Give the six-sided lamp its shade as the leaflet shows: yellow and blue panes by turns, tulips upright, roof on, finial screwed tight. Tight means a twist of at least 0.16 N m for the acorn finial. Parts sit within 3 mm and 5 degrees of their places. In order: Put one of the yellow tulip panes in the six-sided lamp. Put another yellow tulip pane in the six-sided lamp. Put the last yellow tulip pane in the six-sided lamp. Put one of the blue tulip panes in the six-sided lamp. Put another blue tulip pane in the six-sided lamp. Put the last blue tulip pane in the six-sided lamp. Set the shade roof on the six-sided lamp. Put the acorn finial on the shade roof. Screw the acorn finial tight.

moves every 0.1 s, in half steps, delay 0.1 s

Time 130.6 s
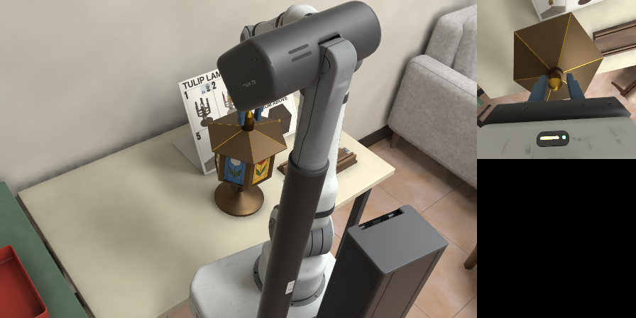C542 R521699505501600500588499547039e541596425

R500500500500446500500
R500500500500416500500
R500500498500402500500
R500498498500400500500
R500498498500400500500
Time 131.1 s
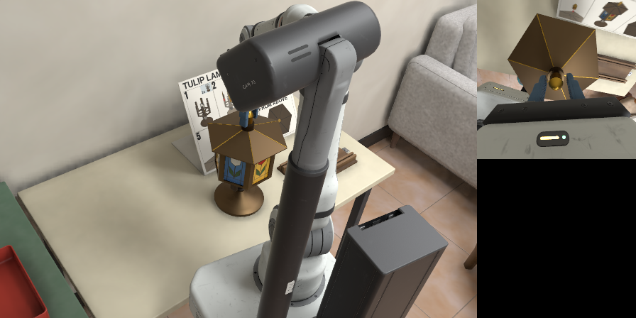C542 R520698505501600501548499588039e541596425

R498500500500400500500
R500502500500400500500
R500500500500400500500
R502500500498400500500
R500500500498400500500
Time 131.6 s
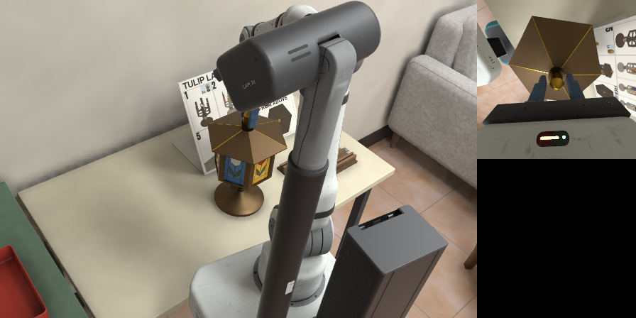C542 R520698505500600501457499590039e541595425

R500500500500402500500
R500500500500402500500
R500500500500400500500
R500500500500400500500
R500500500500400500500
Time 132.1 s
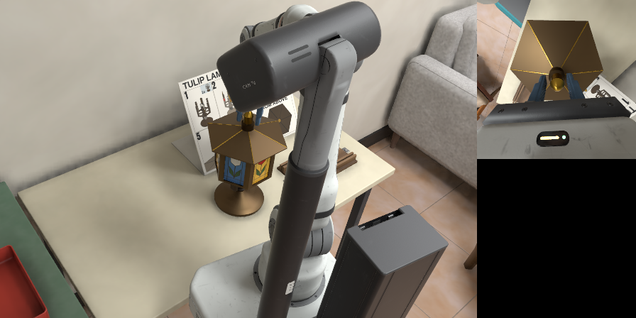C542 R520699505499600500402499518039e541596425

R498498500500400500500
R498500500500400500500
R500500498500400500500
R502500498500400500500
R502500500500400500500
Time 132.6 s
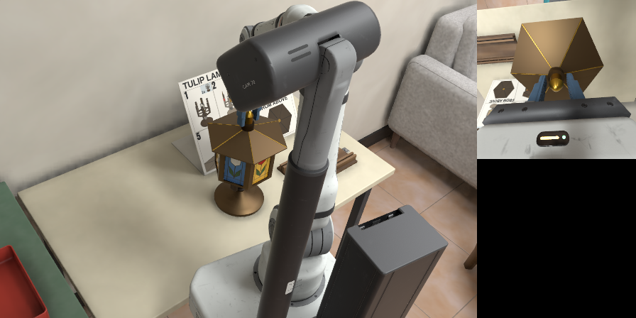C542 R519699504499600500428499431039e541595425

R500500500500400500500
R500498500500400500500
R500498500500400500500
R500500500500402500500
R500500500500402500500
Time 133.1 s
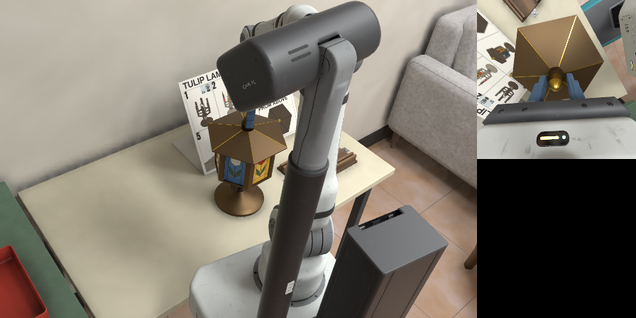C542 R520698504500600499524499403039e541596425

R500500500500400500500
R500500500502400500500
R500500500502400500500
R500498500500400500500
R502498500500408500500
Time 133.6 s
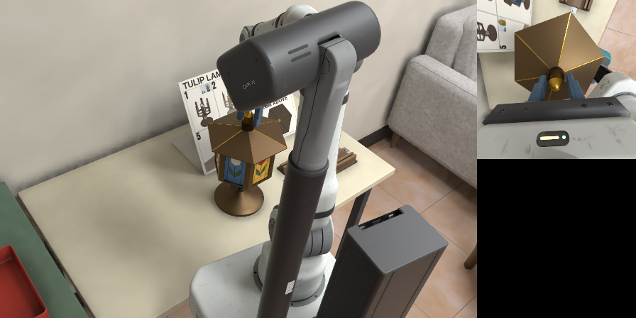C542 R520699504501600500589499453039e541595425

R502500502500442500500
R500500500
hold
R500498500500500500500
hold
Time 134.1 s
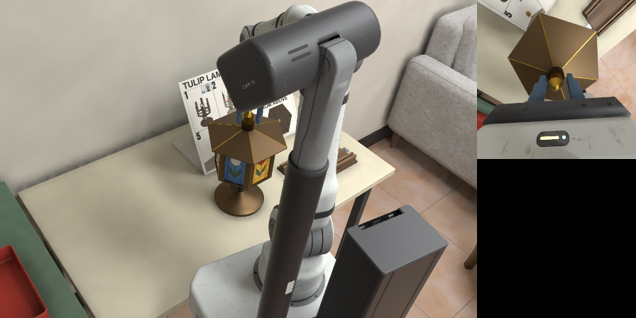C542 R520698504501600500600499496039e541595425

R500500500
R500500500500500500496
R500500498
hold
R500500498500500500497
hold
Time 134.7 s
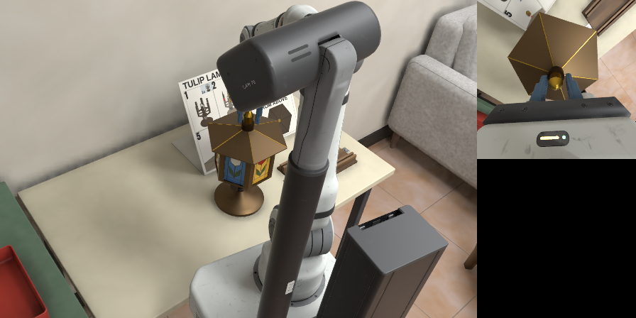C542 R520698504501600500600499497035e541595425

R500500500500500500496
hold
R500500500500500500496
hold
R502500500500500500496
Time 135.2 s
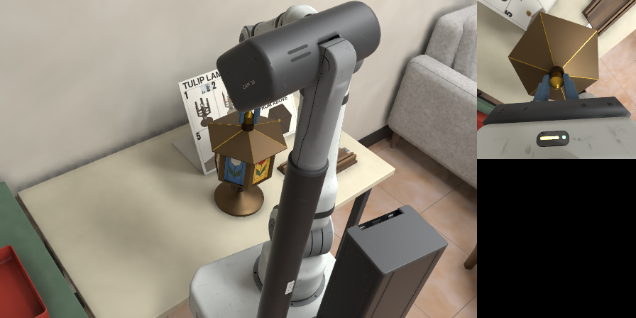C542 R520698504501600500600499497025e541595425

hold
R502500500500500500496
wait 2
R502500500500528500500
R502502500500556500500
R502502500500564500500
R502502500500564500500
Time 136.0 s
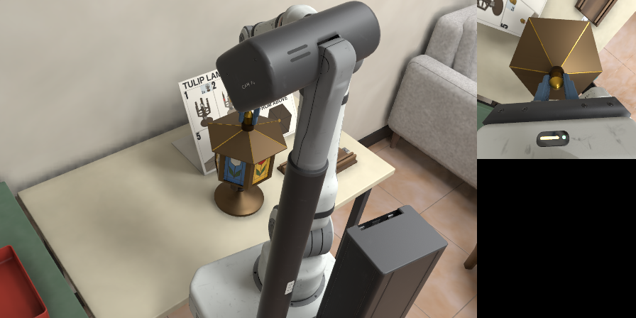C542 R520698504501600500596499471025e541595425

R502504500500566500500
R504504500500562500500
R504504500500538500500
R504504500500514500500
hold
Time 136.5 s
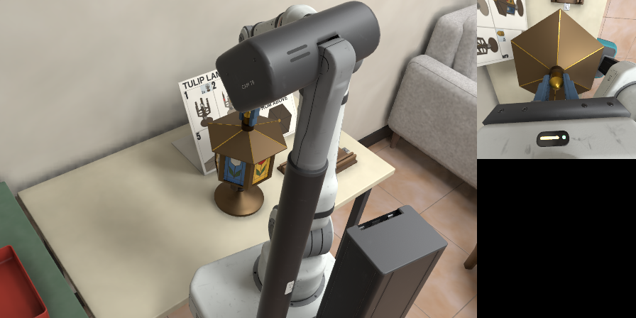C542 R520698504500600500572500431025e541595425

hold
R504504498498528500500
R504502498498554500500
R504502498500564500500
R504504500500566498500
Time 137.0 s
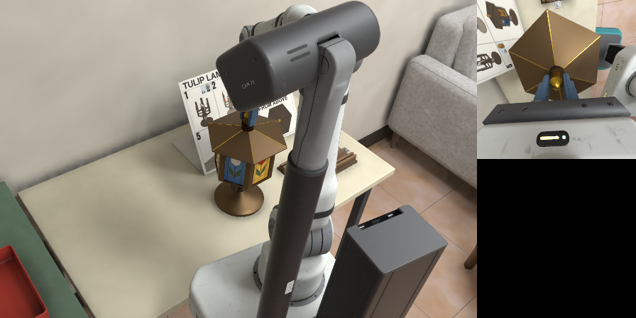C542 R519698504500600500552500415025e541595425

R504504500498566498500
R504502498498560500500
R504502498500538500500
hold
hold
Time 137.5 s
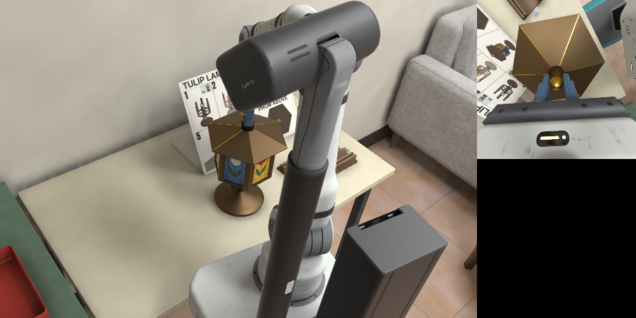C542 R519698504500600500507500400025e541596425

hold
R504502498500528500500
R504504498500556500500
R504504498500564500500
R504502498498564500500
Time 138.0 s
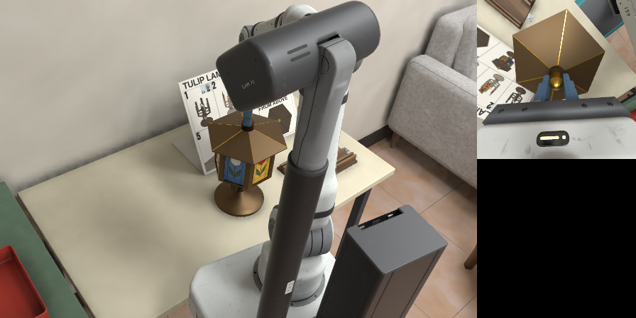C542 R519698504500600500476500403025e541595425

R506502496498566500500
R506502496498562500500
R504502496498538500500
R504502496498514498500
hold
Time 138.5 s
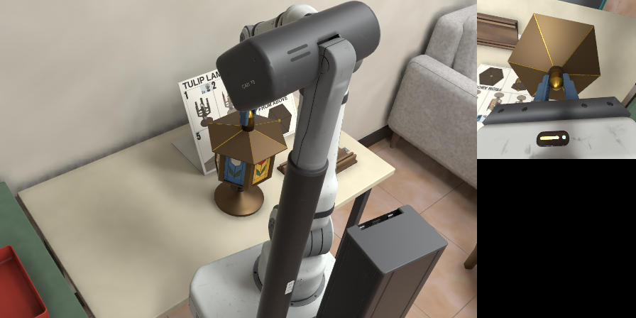C542 R519698504499600499439499421025e541596425

R504502496
R504502496500504500500
R504502496500528500500
R504502496500552500500
R504502496500562500500
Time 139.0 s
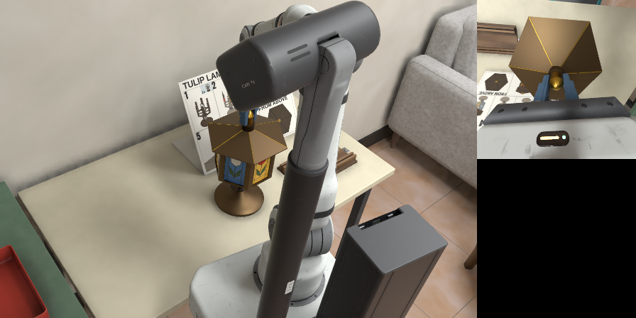C542 R519698504499600500428499431025e541595425

R504502496498566500500
R504502496498566500500
R502502496498560498500
R502502496500538500500
R502502496500514500500
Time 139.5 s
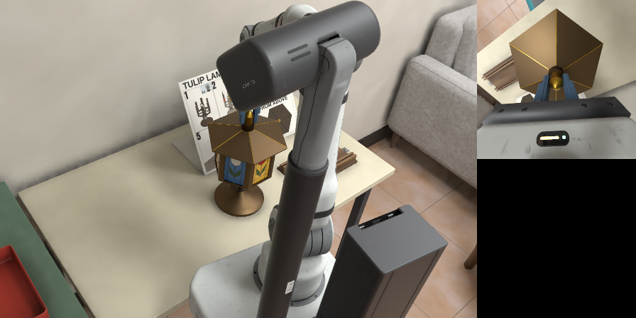C542 R519699505499600500402499480025e541596425

hold
hold
R504502494498536500500
R504502494498570500500
R502502494498582500500
